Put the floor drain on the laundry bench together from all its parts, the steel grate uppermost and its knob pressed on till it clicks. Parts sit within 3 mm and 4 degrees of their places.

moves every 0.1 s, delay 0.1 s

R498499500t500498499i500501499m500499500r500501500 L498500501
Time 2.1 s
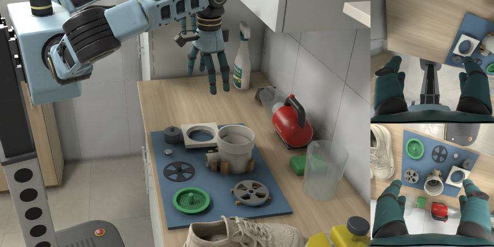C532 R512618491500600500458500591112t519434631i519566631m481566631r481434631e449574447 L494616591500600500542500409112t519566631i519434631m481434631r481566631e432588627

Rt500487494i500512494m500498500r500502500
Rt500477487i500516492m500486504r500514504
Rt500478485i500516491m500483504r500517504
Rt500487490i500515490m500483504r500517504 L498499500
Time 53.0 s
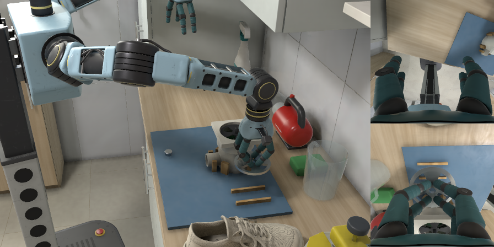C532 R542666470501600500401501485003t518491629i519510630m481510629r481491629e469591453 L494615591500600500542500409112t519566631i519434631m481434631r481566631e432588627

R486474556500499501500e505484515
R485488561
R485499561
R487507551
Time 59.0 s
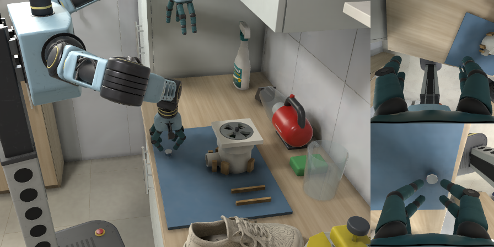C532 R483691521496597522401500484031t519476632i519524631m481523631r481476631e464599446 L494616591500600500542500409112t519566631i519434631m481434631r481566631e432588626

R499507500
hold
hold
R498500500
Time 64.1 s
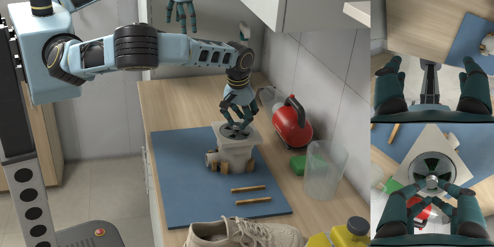C532 R538661507512598516419500559018t519482631i519517631m481506627r481493628e470585457 L494616591500600500542500409112t519566631i519434631m481434631r481566631e432588627

R498506500
R498506500
R498505500
R498504500
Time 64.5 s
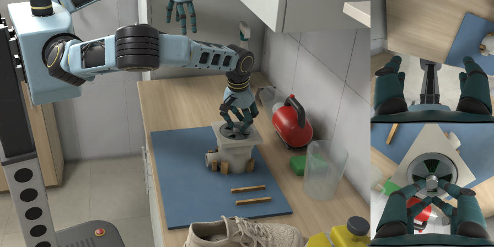C532 R538663507512598516419500559018t519482631i519517631m481506627r481493628e470585457 L494616591500600500542500409112t519566631i519434631m481434631r481566631e432588627

hold
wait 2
R498500500
R498498500
R499497500
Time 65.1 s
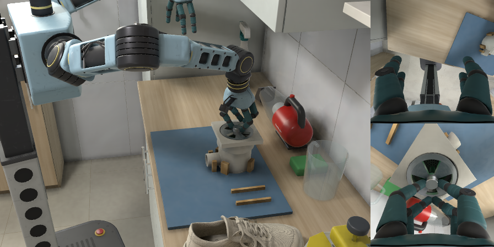C532 R538663507512598516419500559018t519482631i519517631m481506627r481493628e471585458 L494616591500600500542500409112t519566631i519434631m481434631r481566631e432588626

R499496500
R498496500
R498496501
Ri500483494
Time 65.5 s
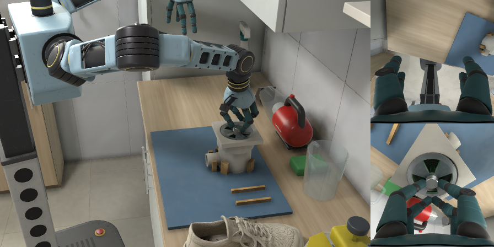C532 R538663507512598516419500559018t519482631i519517631m481506627r481493628e470585457 L495616591500600500542500409112t519566631i519434631m481434631r481566631e432588626

hold
hold
hold
hold
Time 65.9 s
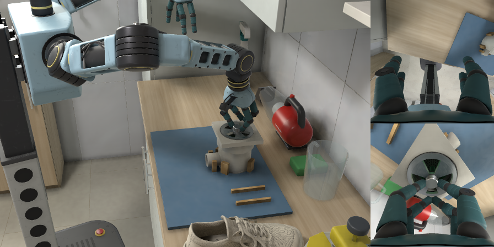C532 R538662507512598517419500559018t519482631i519517631m481506627r481493628e470585457 L494616591500600500542500409112t519566631i519434631m481434631r481566631e432588627

R498500500
R498501500
R498502500
hold
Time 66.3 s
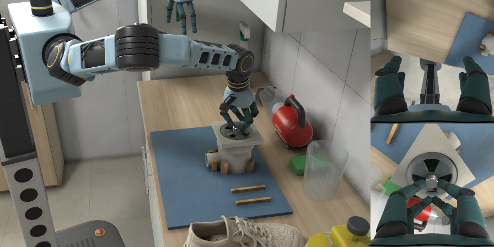C532 R538663507512598517419500559018t519482631i519517631m481506627r481493628e470585457 L494616591500600500542500409112t519566631i519434631m481434631r481566631e432588627

R498501500
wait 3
Rt500505499i500491497m500498499r500502499
Rt500499500i500499500m500499500r500499500
Rt500498500i500502500m500502500r500498500
Rt500496500i500504500m500504500r500496500
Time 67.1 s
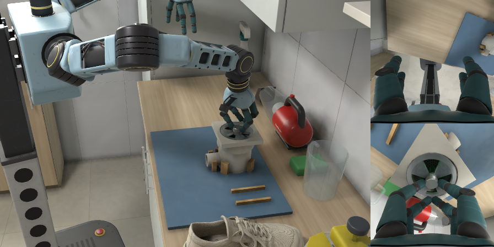C532 R538663507512598516419500559022t519480631i519518632m481506627r481491628e470585457 L494616591500600500542500409112t519566631i519434631m481434631r481566631e432588626

Rt500494500i500507500m500511502r500490502
Rm500513503r500488503
R498498501t500499500m500512503r500490503
Rm500508502r500493502
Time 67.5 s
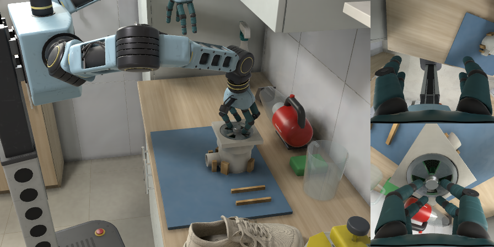C532 R538664507512598516419500559033t519475631i519524632m481517629r481482630e470585457 L495616591500600500542500409112t519566631i519434631m481434631r481566631e432588626

Rm500505501
Ri500500499r500497500
Rm500502500
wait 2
R498492500
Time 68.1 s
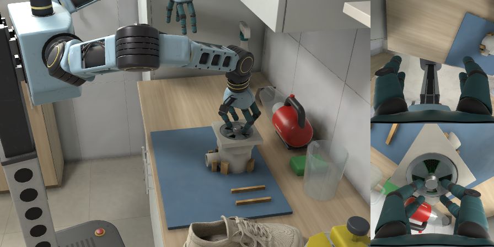C532 R538663507512598516419500559032t519476631i519524631m481524631r481476631e470585457 L494616591500600500542500409112t519566631i519434631m481434631r481566631e432588627

R497483500
R490470499e491496492
R478462498e484496484
R461465496e475502473
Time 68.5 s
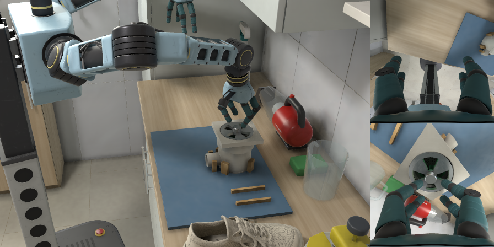C532 R535655507512598517419500559032t519476631i519524631m481524631r481476631e467584454 L495616591500600500542500409112t519566631i519434631m481434631r481566631e432588627

R447474495e470512466
R440483494
R440488495
R448491497
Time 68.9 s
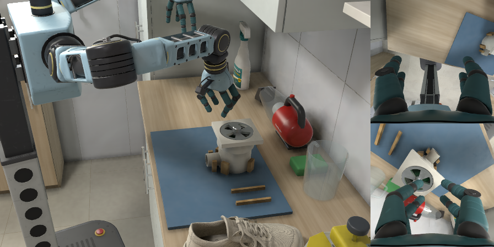C532 R520648505513598517419501559032t519476631i519524631m481524631r481476631e458588444 L494615591500600500542500409112t519566631i519434631m481434631r481566631e432588627

R459493499
R472495499
R482497499
hold
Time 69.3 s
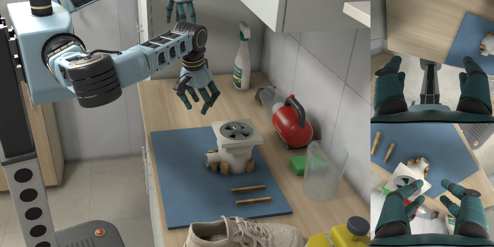C532 R507646505513598517419501559032t519476631i519524631m481524631r481476631e450594438 L494616591500600500542500409112t519566631i519434631m481434631r481566631e432588627

hold
R498500499
hold
hold
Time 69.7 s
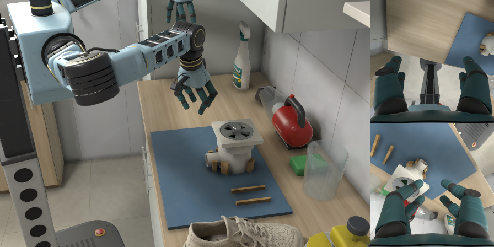C532 R506646504512598517419500559032t519476631i519524631m481524631r481476631e449593437 L494616591500600500542500409112t519566631i519434631m481434631r481566631e432588627

hold
hold
hold
hold
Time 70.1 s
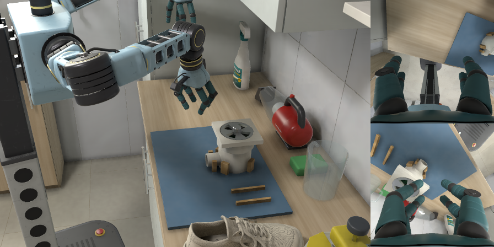C532 R506646504512598516419500559032t519476631i519524631m481524631r481476631e449593437 L494616591500600500542500409112t519566631i519434631m481434631r481566631e432588627

hold
hold
hold
hold
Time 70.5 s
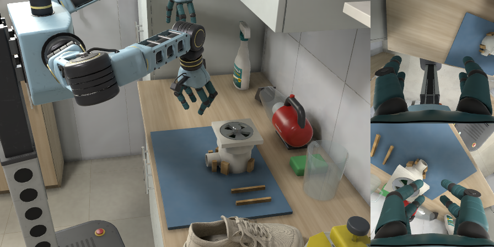C532 R506646504512598516419500559032t519476631i519524631m481524631r481476631e449593437 L494616591500600500542500409112t519566631i519434631m481434631r481566631e432588627

done
